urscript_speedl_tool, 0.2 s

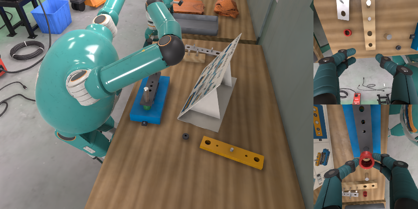R -14 586 901, -1 100 0, -97 -1 25, 27, tips 0 -22 145, 12 22 146, -12 22 147. L 53 570 1221, 0 100 0, -33 0 -95, 45, tips 0 31 145, 12 -30 146, -12 -31 146. Base. Camera 784, -1 71 70, 100 1 0

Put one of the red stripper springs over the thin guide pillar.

speedl(in_tool([0.000, -0.001, 0.075, 0.00, 0.00, 0.00]), a=5) # right
rq_move(231) # right
set_thumb([0.000, 0.000, 0.000]) # right
set_index([0.000, 0.000, 0.000]) # right
set_middle([0.000, 0.000, 0.000]) # right
speedl(in_tool([0.000, 0.000, 0.000, 0.00, 0.00, 0.00]), a=5) # left
rq_move(164) # left
set_thumb([0.000, 0.000, 0.000]) # left
set_index([0.000, 0.000, 0.000]) # left
set_middle([0.000, 0.000, 0.000]) # left
set_base([0.000, 0.000, 0.00])
